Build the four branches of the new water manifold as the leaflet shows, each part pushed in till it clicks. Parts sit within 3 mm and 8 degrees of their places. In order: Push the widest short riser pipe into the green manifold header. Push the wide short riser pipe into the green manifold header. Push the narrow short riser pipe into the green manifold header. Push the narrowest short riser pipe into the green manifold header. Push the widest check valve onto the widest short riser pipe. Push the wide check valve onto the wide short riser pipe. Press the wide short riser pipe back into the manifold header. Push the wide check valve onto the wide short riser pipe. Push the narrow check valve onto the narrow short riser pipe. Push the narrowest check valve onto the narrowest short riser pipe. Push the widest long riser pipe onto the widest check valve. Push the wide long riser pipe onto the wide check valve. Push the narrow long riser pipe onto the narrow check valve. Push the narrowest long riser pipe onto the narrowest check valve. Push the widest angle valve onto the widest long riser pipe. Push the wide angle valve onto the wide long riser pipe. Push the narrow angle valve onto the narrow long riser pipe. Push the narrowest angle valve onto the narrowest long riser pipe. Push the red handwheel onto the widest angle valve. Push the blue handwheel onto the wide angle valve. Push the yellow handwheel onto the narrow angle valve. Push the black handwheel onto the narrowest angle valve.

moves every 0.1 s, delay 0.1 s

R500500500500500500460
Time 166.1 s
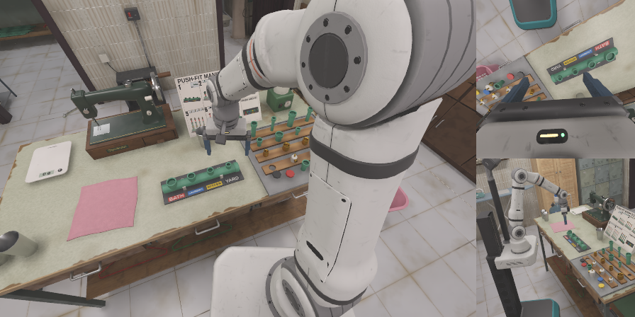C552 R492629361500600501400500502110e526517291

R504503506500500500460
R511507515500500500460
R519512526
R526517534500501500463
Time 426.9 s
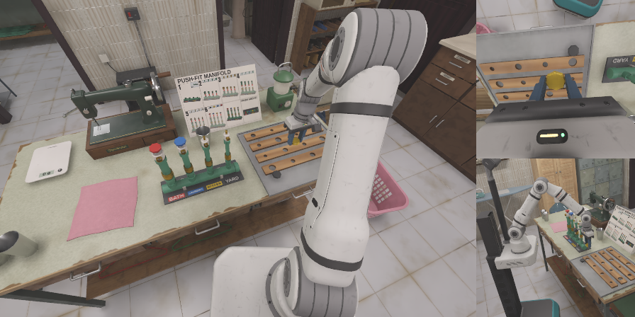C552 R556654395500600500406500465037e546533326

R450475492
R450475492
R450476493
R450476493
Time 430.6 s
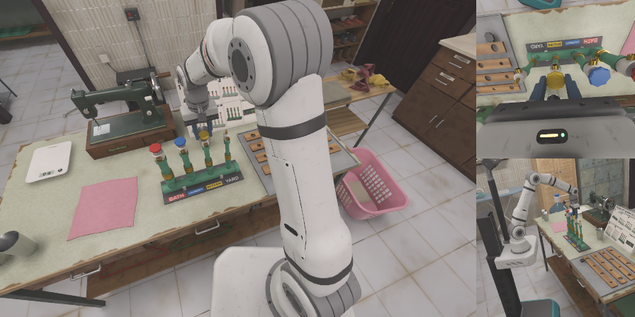C552 R470633383500600500406500466037e511528313

hold
R500509500
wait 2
R500505500
R500501500
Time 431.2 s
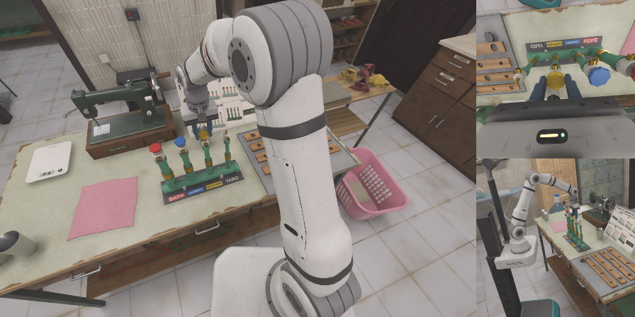C552 R470633383499600500406500466037e511528313

R500500500
hold
hold
R500499500500500500515
R500499500500500500510
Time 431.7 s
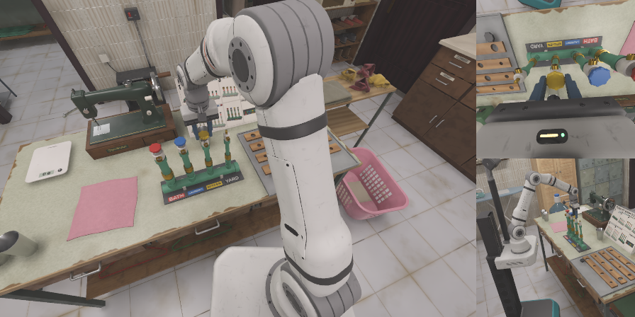C552 R470633383500600500406500466037e511528312

hold
hold
R500496500499500500515
R500484500
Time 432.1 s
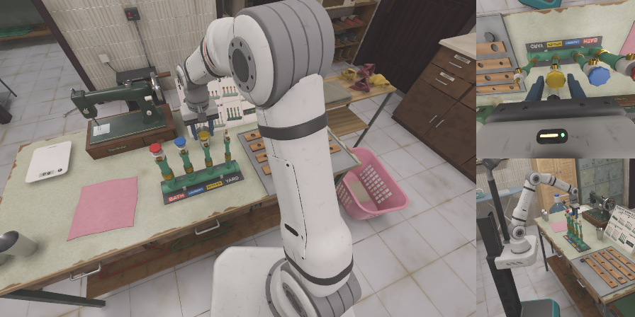C552 R470633383500600500406500466047e511528312

R503475500
R512475500
R525485500500500499500
R540498500499500499500
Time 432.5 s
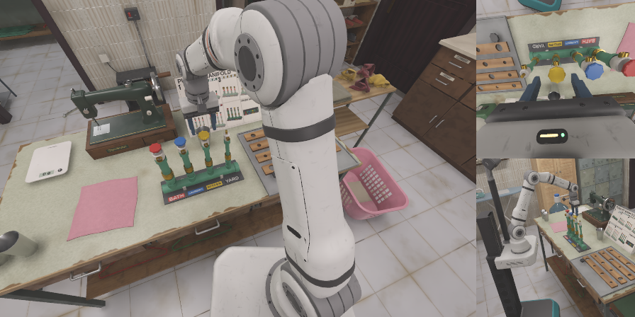C552 R472625383500600500406499466062e514526309

R550509500498500499500
R554517500
R553522500498500499500
R550527500
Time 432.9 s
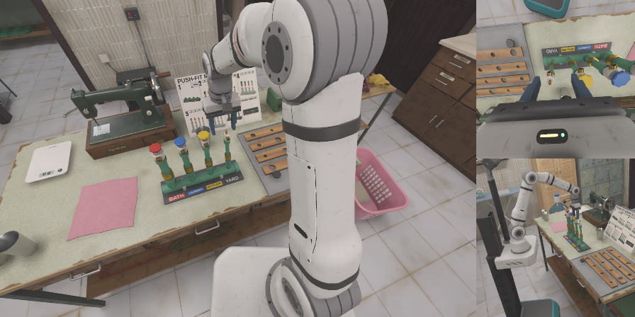C552 R491627383500600498406500466062e521524308

R548532500498500499500
R545535500
R543538501499500499500
R541541500499500499500
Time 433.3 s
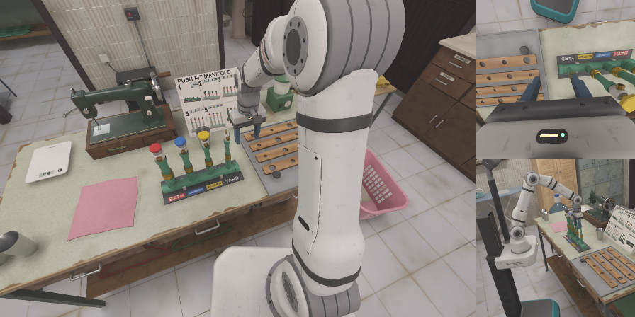C552 R511640383501600495406499465062e527525312

R539543500499500499500
R537544500499500499500
R535544500
R534545500499500499500
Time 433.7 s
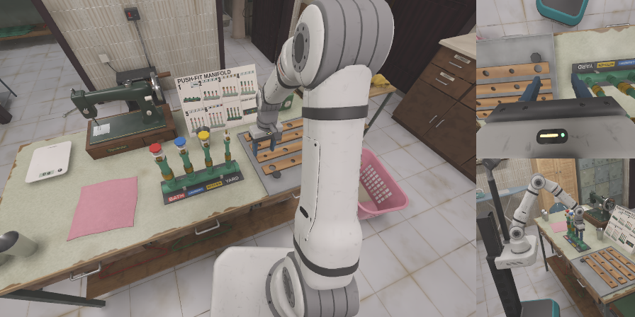C552 R528657383502600493406499465062e532531323

R533545500
R530545501
R523541500500500499500
R514533500
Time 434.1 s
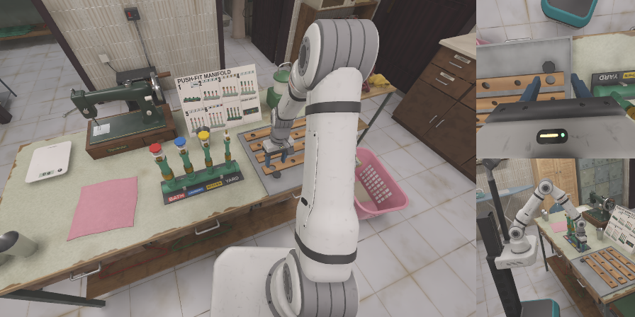C552 R541676383502600492406499465062e539540335

R507523500
R503511500500500500500
hold
hold
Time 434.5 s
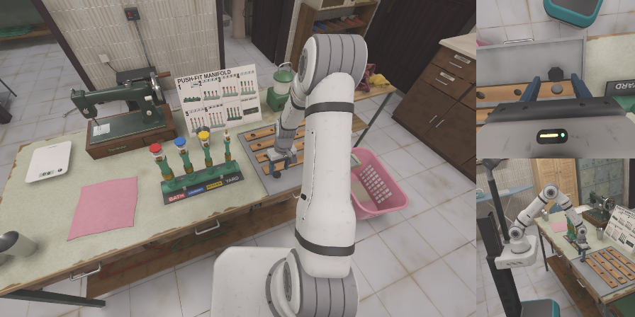C552 R545687383503600492406500465062e541547341

hold
hold
R499507501
R499514502
R499518502
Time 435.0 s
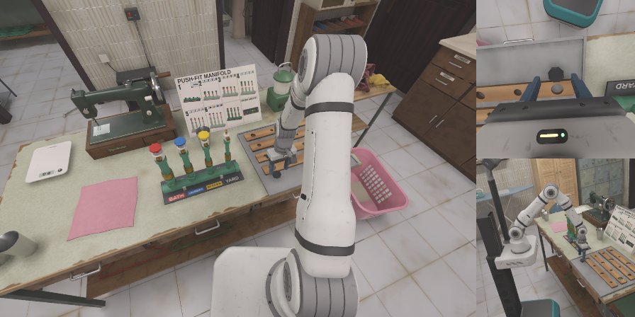C552 R545688383503600492406500465062e541547342

R500518501
R500517500
R500516500
R500510500
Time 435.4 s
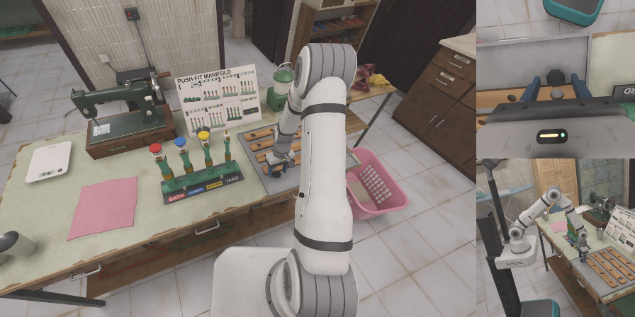C552 R545695384503600491406500465062e541553347

hold
hold
R500500500500500500465
R500500500
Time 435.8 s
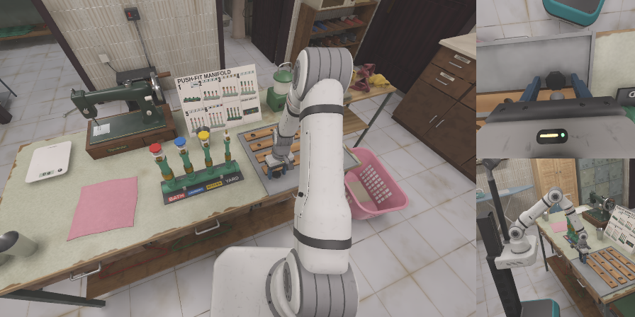C552 R545698384503600492406500465062e541555348

hold
hold
hold
hold
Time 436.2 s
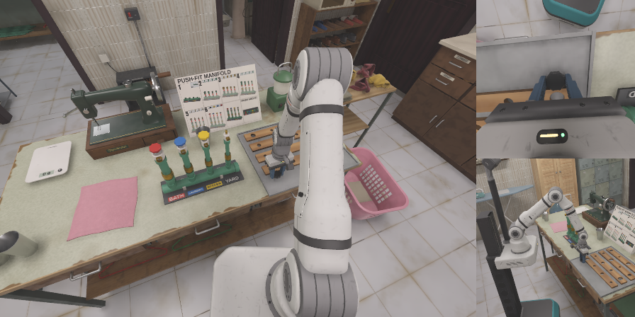C552 R545698384503600492406500465037e541555348

hold
hold
R499487500
R497473500
R491459500
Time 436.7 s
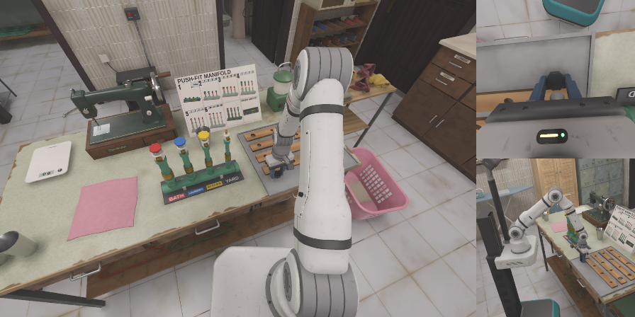C552 R545696383503600491406500465037e541554347

R484453501500500499500
R478449503
R475450502
R474450502
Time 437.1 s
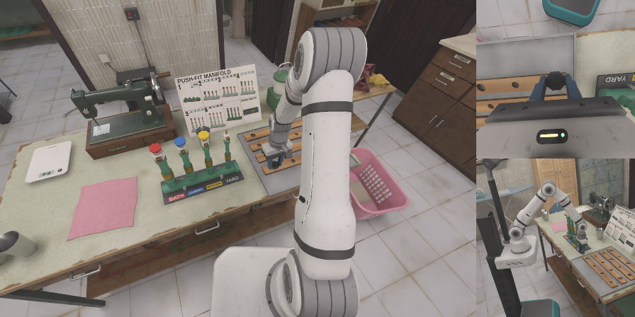C552 R539678384504600492406501465037e537541336

R474451502500500501500
R473451503
R472452503
R470454503
